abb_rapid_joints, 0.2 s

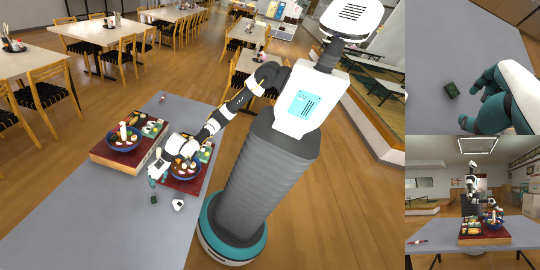R joints 0 26 94 17 -58 17, 451 -401 841, 0 1 -100, 98 -21 0, 22, tips 15 21 124, 15 72 125, 7 44 75, -10 40 66, -21 39 60. Torso joints 439. Base. Camera 856 -74 1602, -71 -29 -64, -50 85 17
MoveAbsJ [0.1,26.2,94.1,16.5,-57.8,16.6], vmax, fine, tool0;
g_MoveTo 21.6;
Set_thumb [15.1,21.2,124.0];
Set_index [15.0,71.9,125.1];
Set_middle [6.5,43.9,74.5];
Set_ring [-9.8,39.7,65.8];
Set_little [-21.4,38.7,59.6];
Set_torso [438.7];
Set_base [0.0,0.0,0.0];

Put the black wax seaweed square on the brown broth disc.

MoveAbsJ [6.0,18.2,86.3,0.0,-59.5,30.3], vmax, fine, tool0;
g_MoveTo 21.7;
Set_thumb [15.2,21.1,124.0];
Set_index [15.5,72.0,125.0];
Set_middle [6.5,43.9,74.6];
Set_ring [-9.9,39.7,65.9];
Set_little [-21.2,38.7,59.7];
